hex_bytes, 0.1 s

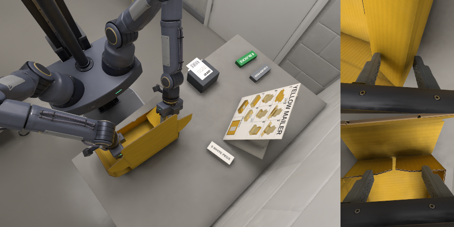R -218 878 209, -1 100 1, -59 -1 81, 76. L -9 889 324, -7 86 -51, 76 38 53, 51. Base. Camera 964, 0 92 39, 100 0 0

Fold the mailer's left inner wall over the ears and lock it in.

8008008008008008004BA8067F381D73F81184E8FA800800800
